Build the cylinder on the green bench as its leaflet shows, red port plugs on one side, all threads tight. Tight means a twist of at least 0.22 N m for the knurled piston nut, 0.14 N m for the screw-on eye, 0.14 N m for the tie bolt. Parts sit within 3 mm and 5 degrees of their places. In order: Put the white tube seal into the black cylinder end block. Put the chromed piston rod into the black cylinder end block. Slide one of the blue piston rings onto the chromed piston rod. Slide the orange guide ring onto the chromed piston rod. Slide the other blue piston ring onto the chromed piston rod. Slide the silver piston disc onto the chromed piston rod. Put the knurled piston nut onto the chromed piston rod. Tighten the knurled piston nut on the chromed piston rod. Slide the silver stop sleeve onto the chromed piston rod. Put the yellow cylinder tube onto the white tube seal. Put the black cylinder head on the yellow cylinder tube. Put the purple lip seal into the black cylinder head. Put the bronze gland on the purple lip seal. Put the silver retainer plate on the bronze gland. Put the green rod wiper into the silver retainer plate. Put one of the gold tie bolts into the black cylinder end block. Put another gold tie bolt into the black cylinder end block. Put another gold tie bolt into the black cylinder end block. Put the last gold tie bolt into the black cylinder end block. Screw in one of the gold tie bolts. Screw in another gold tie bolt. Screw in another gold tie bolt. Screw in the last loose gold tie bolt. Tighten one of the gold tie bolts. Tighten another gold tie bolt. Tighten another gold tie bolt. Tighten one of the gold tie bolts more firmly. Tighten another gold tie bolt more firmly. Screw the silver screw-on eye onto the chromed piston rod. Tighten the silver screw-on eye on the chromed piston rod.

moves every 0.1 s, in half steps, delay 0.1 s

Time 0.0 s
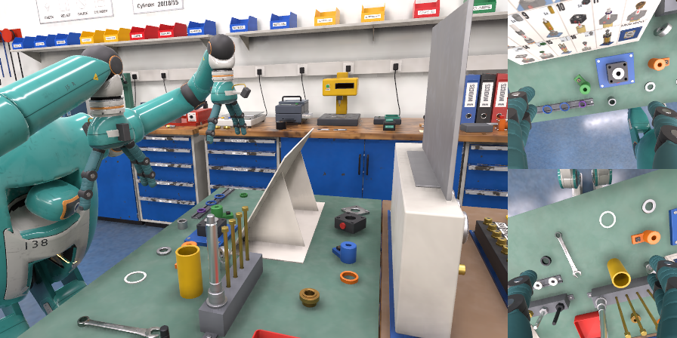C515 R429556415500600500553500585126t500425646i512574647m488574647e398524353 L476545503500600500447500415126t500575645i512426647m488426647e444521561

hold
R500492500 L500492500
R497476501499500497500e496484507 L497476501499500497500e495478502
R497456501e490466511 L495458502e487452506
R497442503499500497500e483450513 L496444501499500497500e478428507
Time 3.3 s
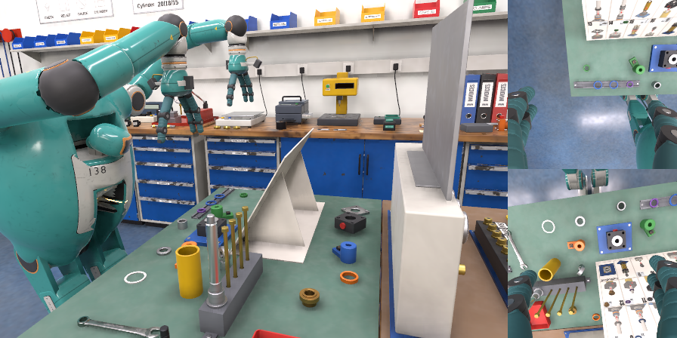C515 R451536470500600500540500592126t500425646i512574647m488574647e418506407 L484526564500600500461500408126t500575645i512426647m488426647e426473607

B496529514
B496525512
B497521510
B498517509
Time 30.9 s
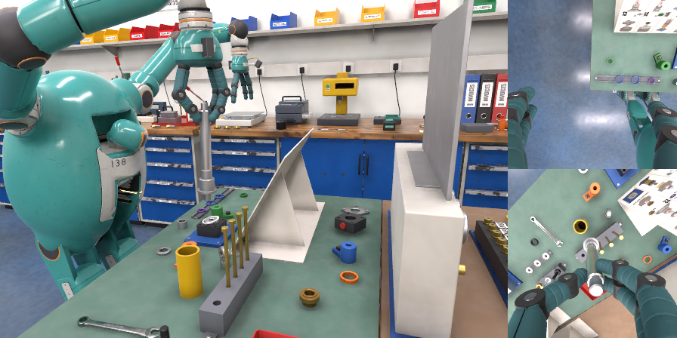C515 R473520419500600499581500559008t500487644i512511646m488513646e403486403 L485525587500600500466500406126t500575645i512426647m488426647e423473630

R486498603502480501500e515494518
R485494600500480500500e516492520
R481498599500482500500e519492524
R484498598502482501500e524492529
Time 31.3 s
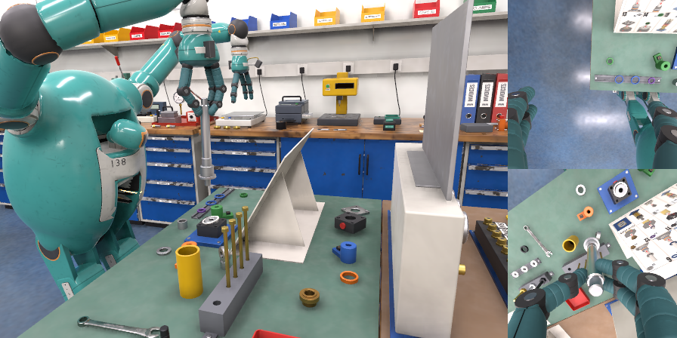C515 R469521442500600499571500571008t500487644i512511646m488513646e406484407 L484526587500600500466500406126t500575645i512426647m488426647e423472630

R486494597502480501500e524490534
R486510597502478501500e530498536
R487524593500478500500e531506534
R489548581500478500500e529516527
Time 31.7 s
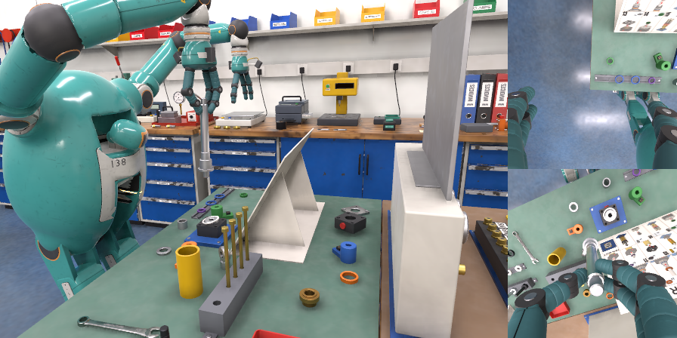C515 R466522463500600500559500581008t500487644i512511646m488513646e412483414 L485526587500600500466500406126t500575645i512426647m488426647e424472630

R490572566502480501500e528530518
R492582554502480501500e525538515
R494582549500480500500e525538515
R495582547500482500500e524538517
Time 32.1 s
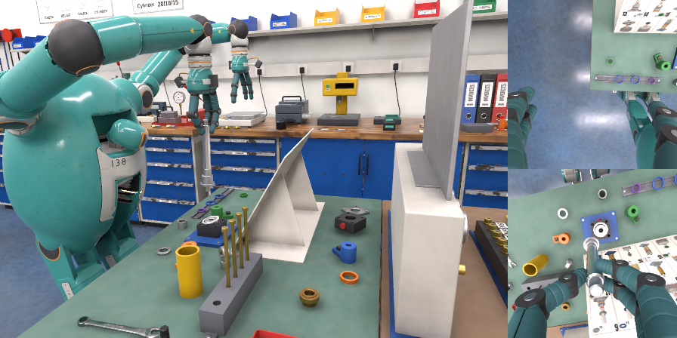C515 R464538478500600500545500589008t500487644i512511646m488513646e418489419 L485525587500600500466500406126t500575645i512426647m488426647e423472630

R494580542500484500500e524540517
R493558532501486498500e515530511
R494546519502490501500e511524506
R497522508
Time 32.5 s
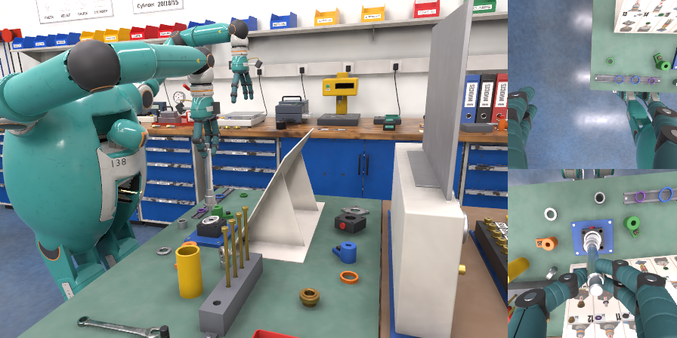C515 R463555486500600500535500594008t500487644i512511646m488513646e423497422 L485526587500600500466500406126t500575645i512426647m488426647e423472630

Rt500527485m500475487
hold
hold
R497498497501500496500
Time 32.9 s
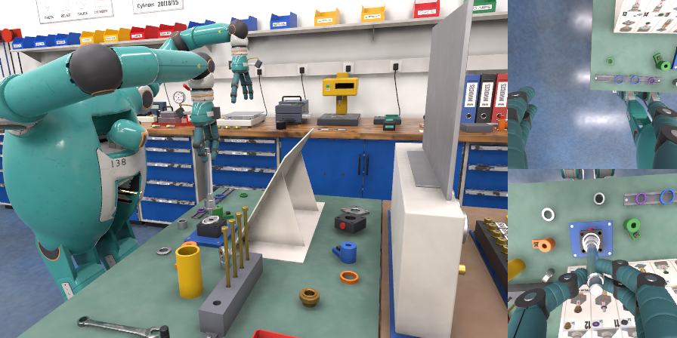C515 R463557486500600500534500594008t500487644i512511646m488513646e424499423 L485525587500600500466500406126t500575645i512426647m488426647e423473630

R496500494502500494500
R496502494504500495500
R498502495504500495500
R499504497
